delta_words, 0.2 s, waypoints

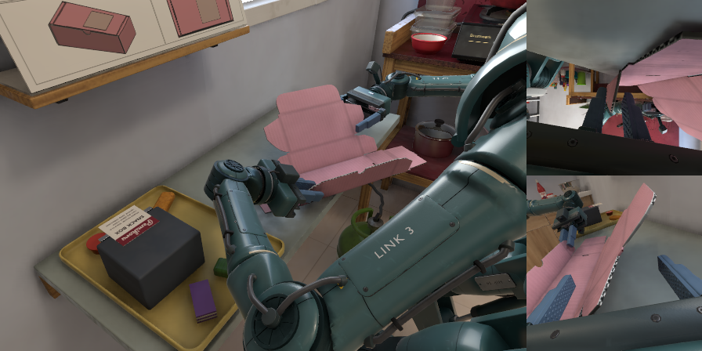R 196 402 822, -80 18 -57, -58 0 82, 110. L 92 437 565, 77 45 45, -41 -19 89, 22. Base. Camera 475, -1 58 82, 100 2 0

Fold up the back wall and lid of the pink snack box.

R right 0 tipaway 0 L right 13 down 8 away 9 B500500500
